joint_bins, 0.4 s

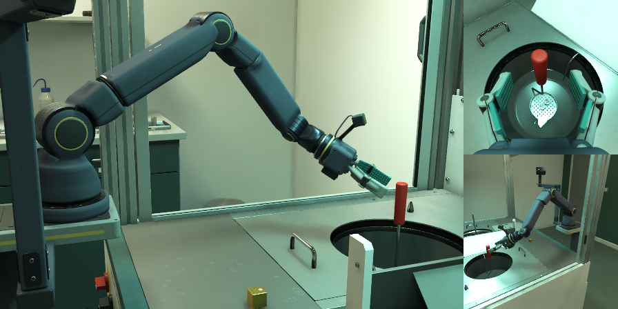R joints -14 56 2 83 -94 47 -50, 744 7 122, 67 -55 -50, -64 -77 0, 76. Camera 107 -867 425, 31 92 -22, 95 -32 0

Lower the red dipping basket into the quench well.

116 97 134 156 141 142 124 254
